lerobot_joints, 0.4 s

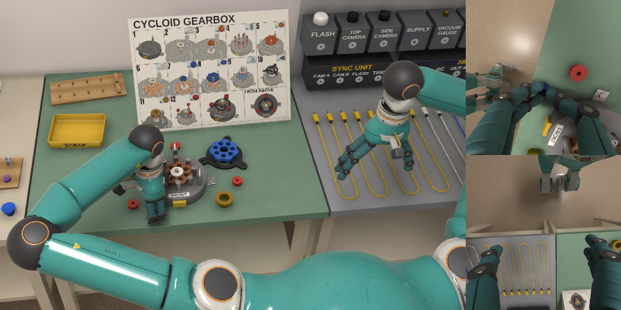R joints 139 66 -47 117 131 -115 7, 346 -136 205, 0 0 -100, 0 100 0, 126, tips 0 -75 146, 12 74 147, -12 74 147. L joints 131 106 -86 125 -73 90 61, 418 338 23, 0 1 -100, 97 25 0, 2, tips 0 12 145, 12 -8 146, -12 -7 146. Torso joints 280. Base. Camera -418 302 1081, 68 -12 -72, -13 -99 4
{"right_j1.pos": 138.8, "right_j2.pos": 66.4, "right_j3.pos": -47.2, "right_j4.pos": 117.0, "right_j5.pos": 130.9, "right_j6.pos": -115.2, "right_j7.pos": 6.6, "right_grip.pos": 100, "right_thumb_x.pos": 0.0, "right_thumb_y.pos": -74.9, "right_thumb_z.pos": 145.6, "right_index_x.pos": 11.5, "right_index_y.pos": 73.6, "right_index_z.pos": 146.7, "right_middle_x.pos": -11.5, "right_middle_y.pos": 73.6, "right_middle_z.pos": 146.7, "left_j1.pos": 131.4, "left_j2.pos": 106.3, "left_j3.pos": -86.3, "left_j4.pos": 124.7, "left_j5.pos": -73.0, "left_j6.pos": 89.9, "left_j7.pos": 61.1, "left_grip.pos": 2, "left_thumb_x.pos": 0.0, "left_thumb_y.pos": 12.1, "left_thumb_z.pos": 144.6, "left_index_x.pos": 11.5, "left_index_y.pos": -7.7, "left_index_z.pos": 145.8, "left_middle_x.pos": -11.5, "left_middle_y.pos": -7.1, "left_middle_z.pos": 146.0, "t1.pos": 279.8, "forward.pos": 0.0, "left.pos": 0.0, "turn_left.pos": 0.0}

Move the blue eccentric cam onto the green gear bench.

{"right_j1.pos": 138.8, "right_j2.pos": 66.4, "right_j3.pos": -47.2, "right_j4.pos": 117.0, "right_j5.pos": 130.9, "right_j6.pos": -115.2, "right_j7.pos": 6.6, "right_grip.pos": 100, "right_thumb_x.pos": 0.0, "right_thumb_y.pos": -74.9, "right_thumb_z.pos": 145.6, "right_index_x.pos": 11.5, "right_index_y.pos": 73.6, "right_index_z.pos": 146.8, "right_middle_x.pos": -11.5, "right_middle_y.pos": 73.6, "right_middle_z.pos": 146.8, "left_j1.pos": 131.8, "left_j2.pos": 106.2, "left_j3.pos": -85.8, "left_j4.pos": 124.3, "left_j5.pos": -72.5, "left_j6.pos": 90.7, "left_j7.pos": 61.1, "left_grip.pos": 26, "left_thumb_x.pos": 0.0, "left_thumb_y.pos": 25.6, "left_thumb_z.pos": 145.5, "left_index_x.pos": 11.5, "left_index_y.pos": -24.5, "left_index_z.pos": 146.5, "left_middle_x.pos": -11.5, "left_middle_y.pos": -23.8, "left_middle_z.pos": 146.7, "t1.pos": 279.8, "forward.pos": 0.0, "left.pos": 0.0, "turn_left.pos": 0.0}
